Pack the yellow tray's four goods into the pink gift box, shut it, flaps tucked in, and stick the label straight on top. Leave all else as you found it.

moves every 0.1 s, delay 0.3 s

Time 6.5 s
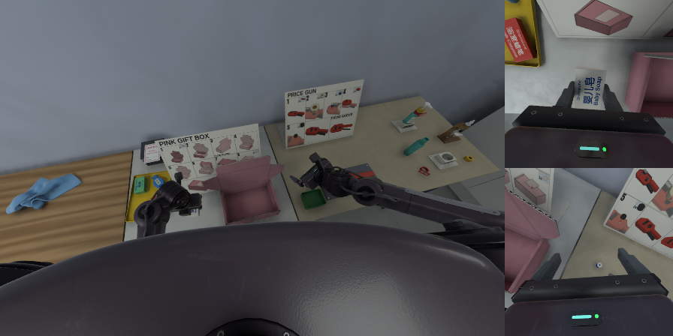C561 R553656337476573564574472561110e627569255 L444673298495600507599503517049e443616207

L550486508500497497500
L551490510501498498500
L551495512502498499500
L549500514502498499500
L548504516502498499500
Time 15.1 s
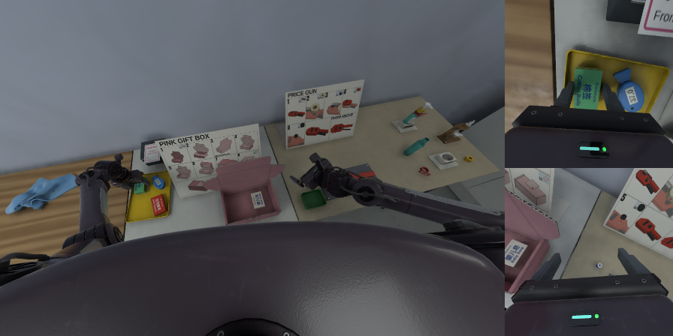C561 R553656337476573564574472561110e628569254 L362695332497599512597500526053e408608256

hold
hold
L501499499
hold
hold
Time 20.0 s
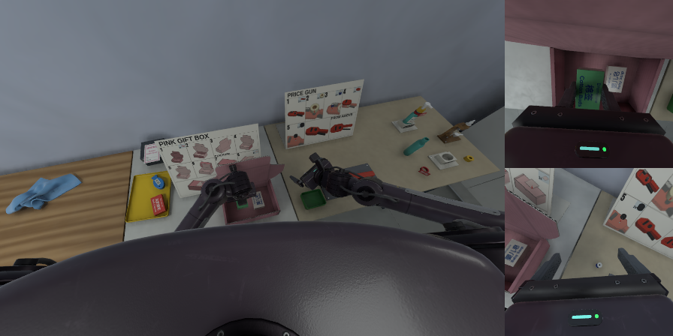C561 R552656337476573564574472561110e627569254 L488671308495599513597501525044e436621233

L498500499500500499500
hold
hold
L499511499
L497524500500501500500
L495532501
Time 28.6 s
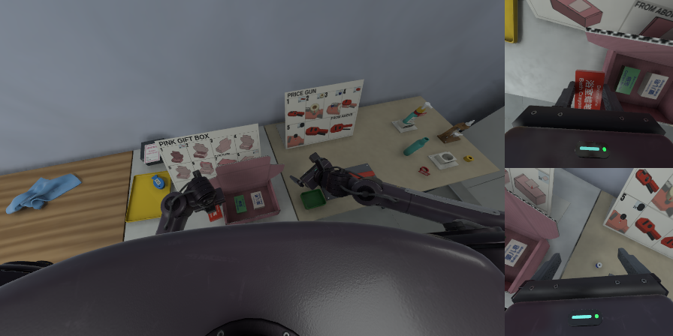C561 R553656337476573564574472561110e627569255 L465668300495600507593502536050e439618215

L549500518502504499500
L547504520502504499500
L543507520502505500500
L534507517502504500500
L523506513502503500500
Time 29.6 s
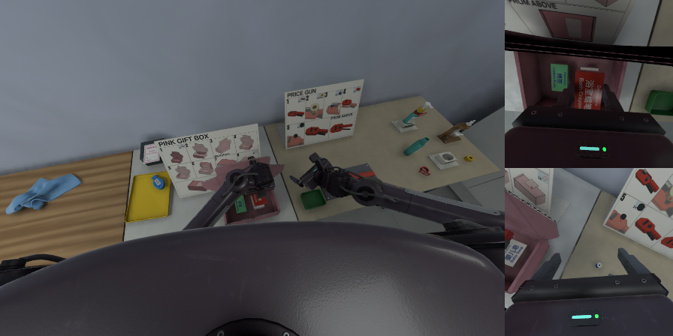C561 R552656337476573564574472561110e627569254 L505670315496599513597500525050e445621246

hold
L499502499
L498513497
L498525495
L499532495499500499500
L500533497e493496515
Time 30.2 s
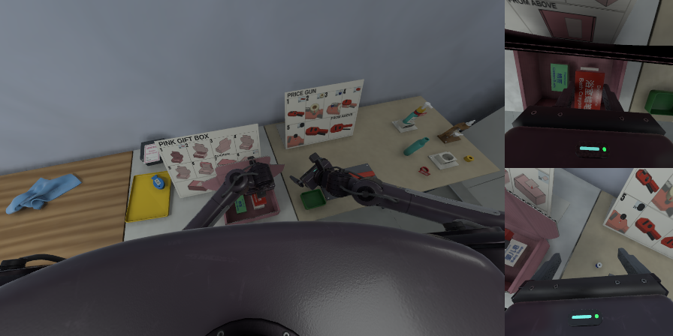C561 R552656337476573564574472561110e627569254 L505672315496599513597500525050e443620246

L500526498e494496515
L498516500500501500514e496498509
L499508499500501500511
hold
hold
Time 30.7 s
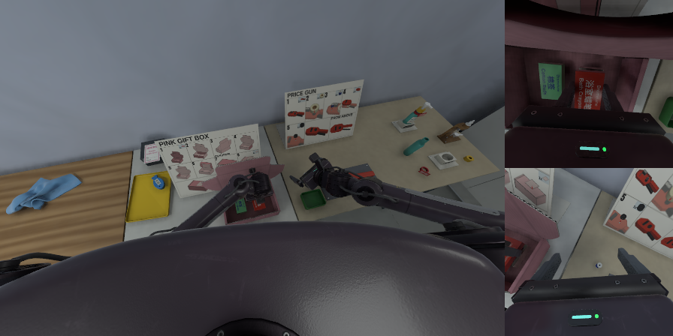C561 R552656337476573564574472561110e627569254 L505688314497599512597500525050e439619252

hold
hold
hold
hold
hold
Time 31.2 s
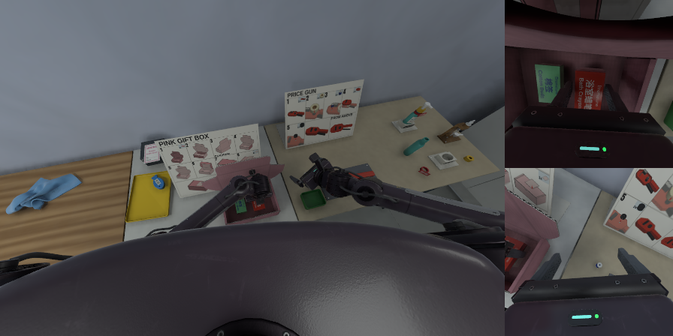C561 R552656337476573564574472561110e627569254 L505689314497599512597500524061e439619252

L499499499
L500491499
L501477498
L495466496500499500500
L485461494500497500500
L472467491500496501500
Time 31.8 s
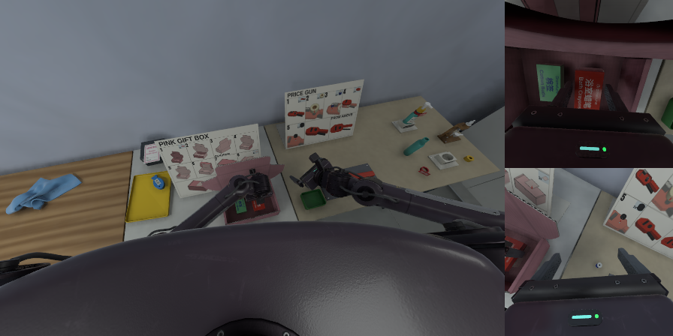C561 R552656337476573564574472561110e627569254 L505684313497599512597500524061e440620250

L458480489500496502500
L449491488500495502505
L447496487501495502500
L447498487501496502500
L448498488500497502500
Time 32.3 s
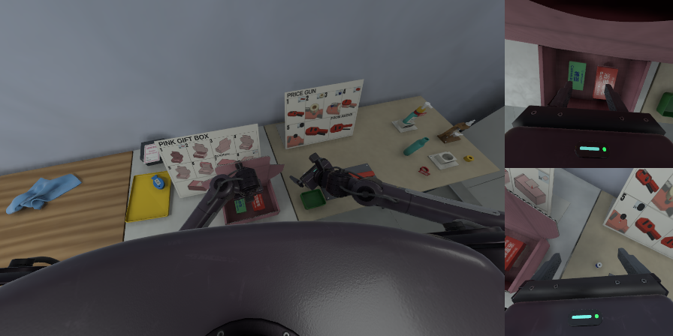C561 R552656337476573564574472561110e627569255 L488670309495599512595501531061e438621233

L448500489500496502500
L448502490500496503500e494494477
L447503492500496503500e497495480
L447502493500495502500e499495481
L447502494500495502500e502495485
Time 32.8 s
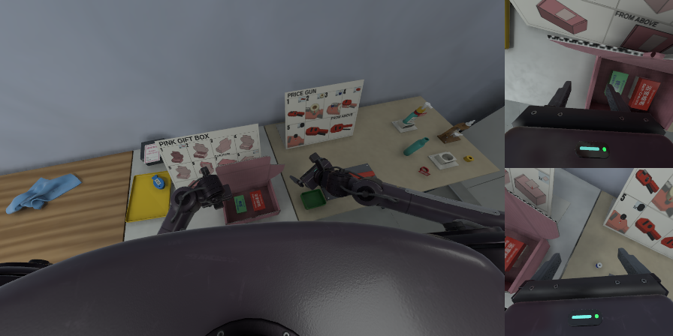C561 R553656337476573564574472561110e627569255 L462670304491599512593504538066e432619219

L446502497501495503500e503497493
L445502501501494503500e504501500
L445503505500493503500e504503507
L446504511500493503500
L448504518500492503500
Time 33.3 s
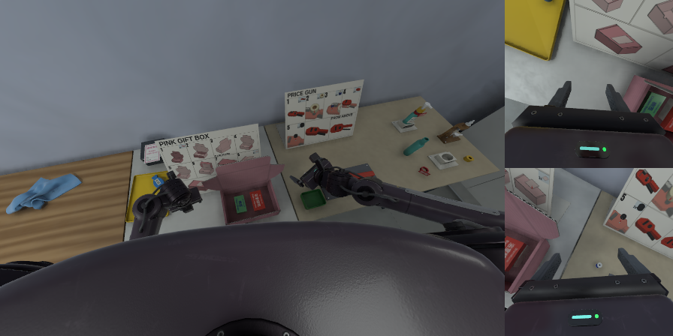C561 R553656337476573564574472561110e627569255 L430671301485598512588508547066e433616210

L450504523500492503500
L452503524501492502500
L456502524501493500500
L460501527501494498500
L467502532501496495500
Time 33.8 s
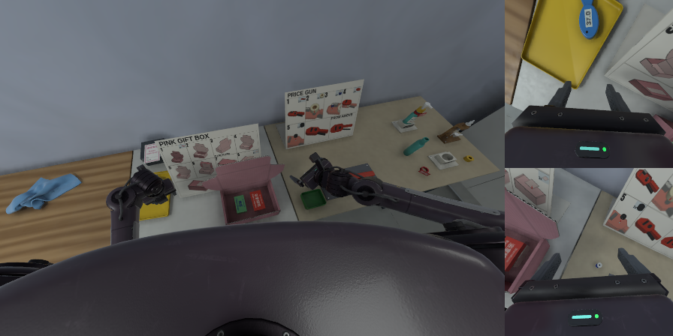C561 R553656337476573564574472561110e627569255 L402674311479597509579511560066e430619223

L474504536502498492500
L482509533502498492500
L490515523501498495500
L495514511501499498500
hold
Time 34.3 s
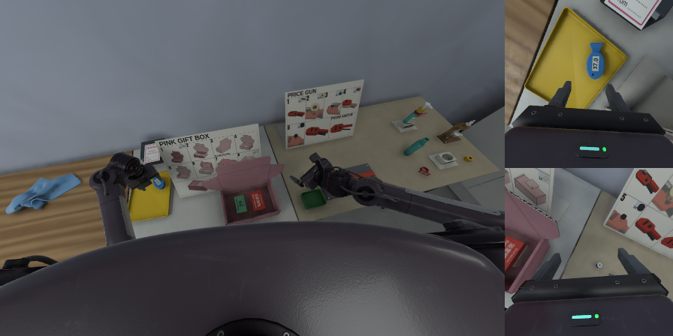C561 R553656337476573564574472561110e627569254 L385677329490599509576502566066e425618245

L501500498501500500500
hold
hold
hold
hold
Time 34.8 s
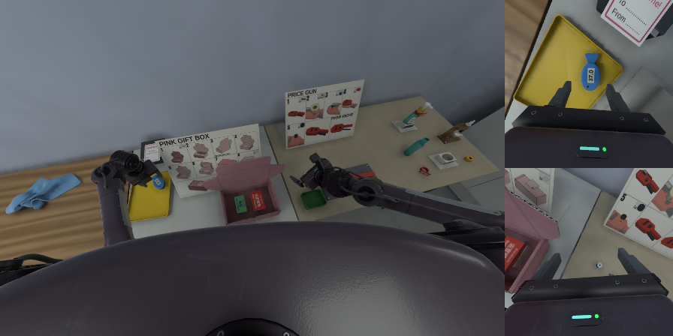C561 R553656337476573564574472561110e627569254 L383681332492599510575499566066e422617248

L499509502500498500500
L499520504499497500500
L499523503499498500500
L498521502500499501500
L498519500
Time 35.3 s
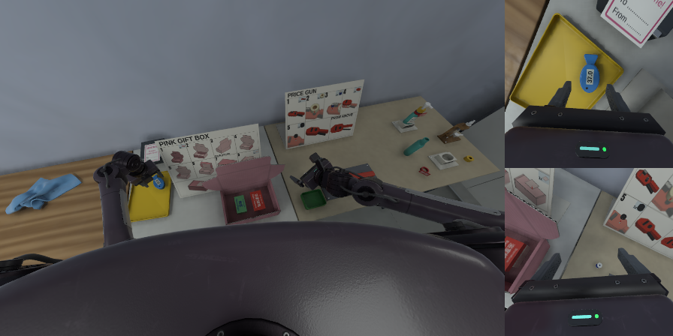C561 R553656337476573564574472561110e627569254 L383685333492599509573500568066e420616249

L499516500
L499509499
hold
hold
L500499499500500500473
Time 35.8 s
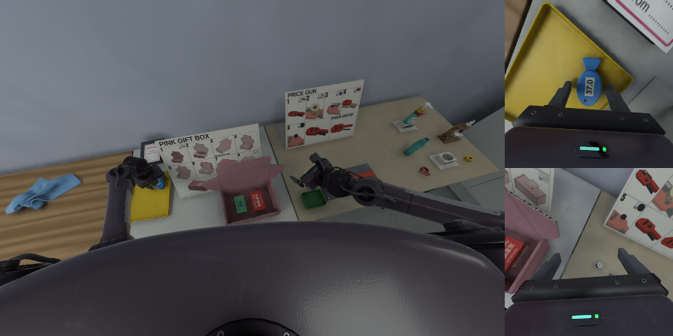C561 R553656337476573564574472561110e628569254 L382695334491599509572501569066e417614250

hold
hold
hold
hold
hold
hold
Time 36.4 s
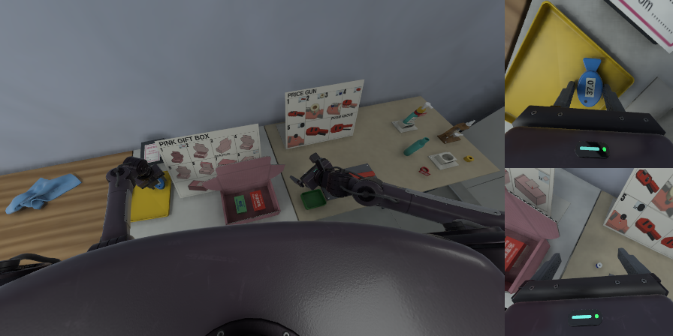C561 R553656337476573564574472561110e627569254 L382695334491599509573501569047e417614250

L501499499501500500490
Le497498502
hold
hold
hold
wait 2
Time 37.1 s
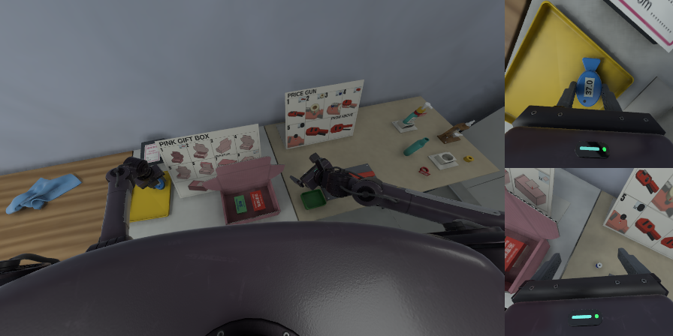C561 R553656337476573564574472561110e627569254 L383695334491599509573500569047e416614250

hold
hold
L501499499
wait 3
L500485500500500499500
L502471499
L509463490499504501500
L516462478498508504500
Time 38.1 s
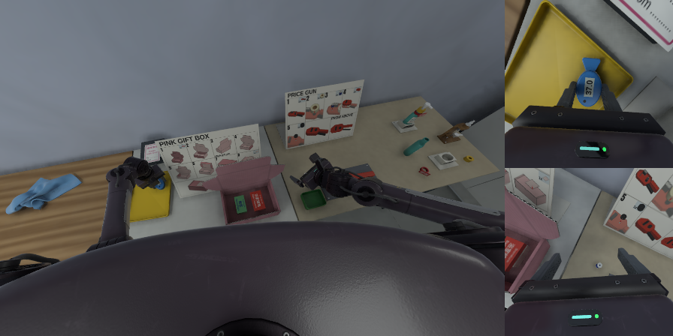C561 R553656337476573564574472561110e627569254 L383695334491599509573500569047e417614250

L522472466498509506500
L527483460497508507500
L534489460497508506500
L540491464498508505500
L544491469498506503500
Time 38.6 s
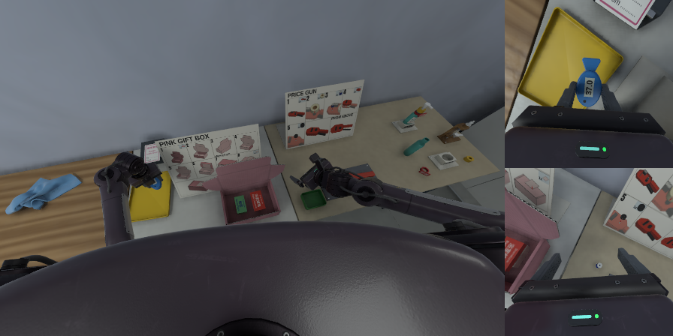C561 R553656337476573564574472561110e627569254 L391677324485599509579506560047e427619235

L546491473498505502500
L548491476499504501500
L550491477499504500500e508497479
L552491480500504499500
L553491485500503498500
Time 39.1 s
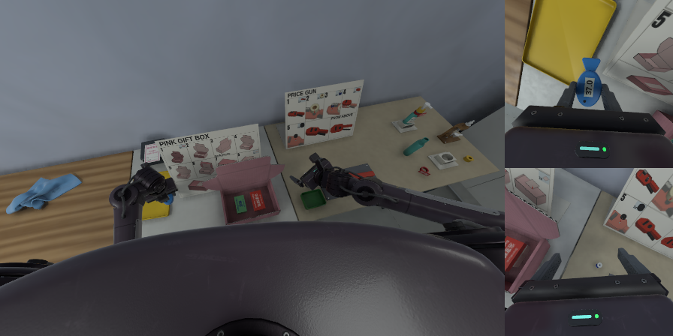C561 R553656337476573564574472561110e627569255 L414671307479597507585515550047e432618216

L554492488500503498500
L553494491500504497500
L551496495500505496500
L552498500500506496500e507505515
L553502504500506496500e508507521
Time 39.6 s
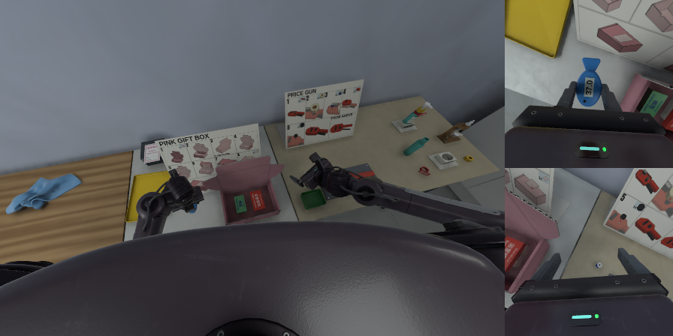C561 R553656337476573564574472561110e627569255 L443666299481598509589513544047e432617211

L552506507500507495500e508507525
L551508511501508494500e508507527
L548509513501507494500e508505529
L538508511500506495500e508504524
L526506507500505496500e506502517
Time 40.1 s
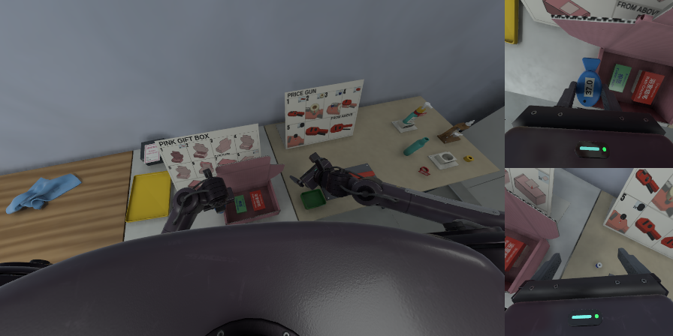C561 R553656337476573564574472561110e627569255 L472668301489599511594507533047e435620223

L512503503501503497500e503501509
hold
hold
hold
hold
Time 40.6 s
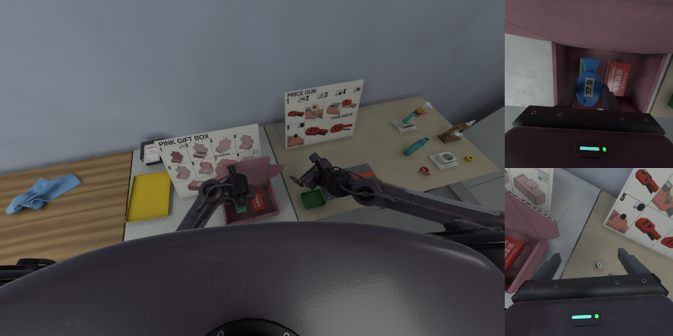C561 R552656337476573564574472561110e627569254 L488671306497599512597500525047e437621231

hold
hold
hold
L498500499
hold
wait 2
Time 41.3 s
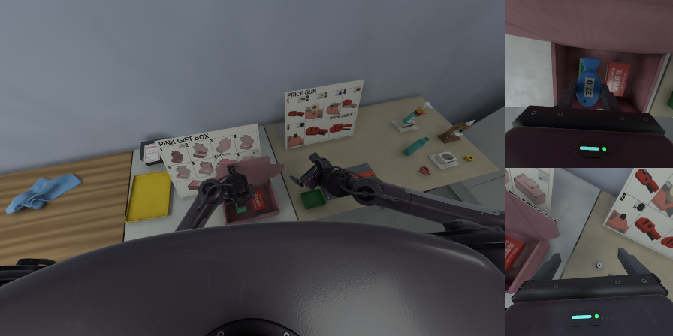C561 R552656337476573564574472561110e627569254 L487671306497599512597500525047e437621231

L499512499
L499525499
L498531499
L497531499
L498525498
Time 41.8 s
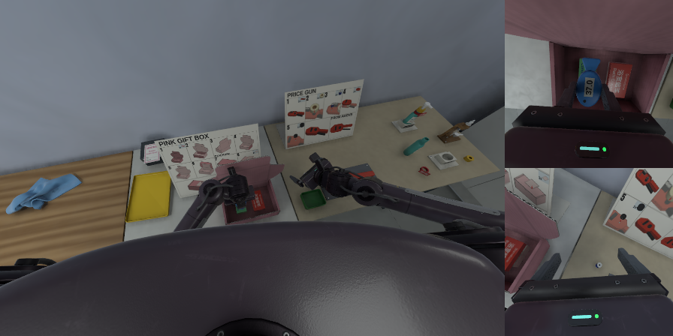C561 R552656337476573564574472561110e627569255 L487677306497599512597500525047e432621234

L499515498500500500514
L499506498500500500510
hold
L499500499
hold
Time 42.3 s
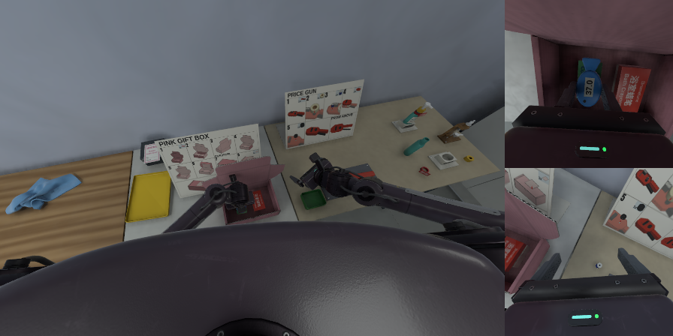C561 R553656337476573564574472561110e627569254 L487688306497599512597500525047e426619240

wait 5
L500499499
L500499498
hold
hold
hold
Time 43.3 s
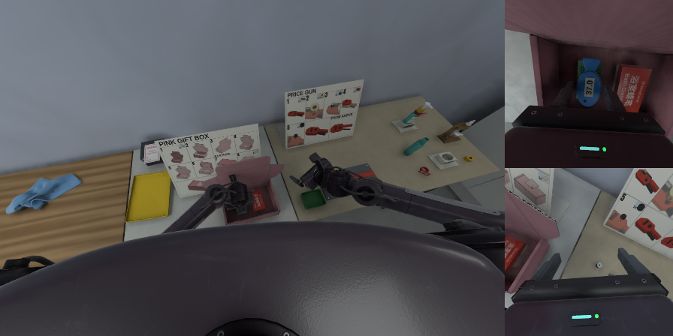C561 R552656337476573564574472561110e627569254 L487688306497599512597500525057e426619240

L500488499
L500475498
L500466497
L499463497
L499468498
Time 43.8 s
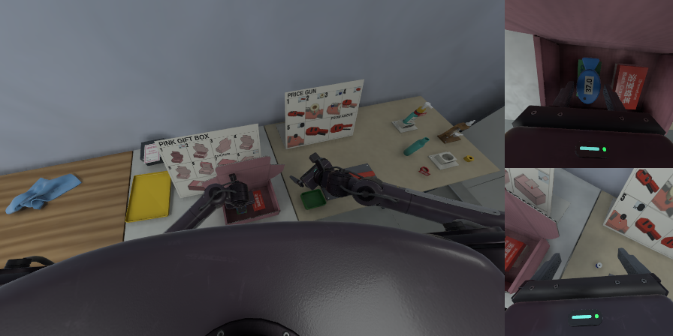C561 R553656337476573564574472561110e627569254 L487683305497599512597500525057e428620237

L499477500
L499487501
hold
hold
hold
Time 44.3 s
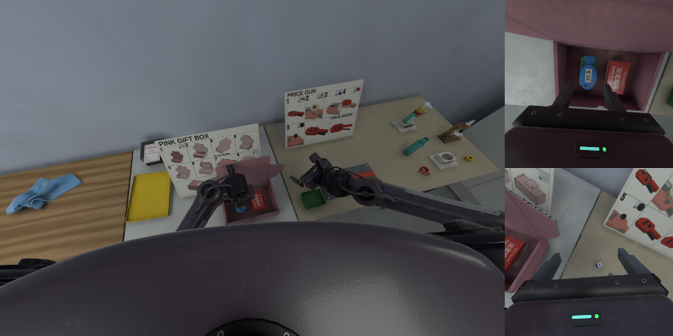C561 R552656337476573564574472561110e627569255 L487668305497599512597500525057e439621229

B499500501
B492497506
B478492516
B464487527
B454484533
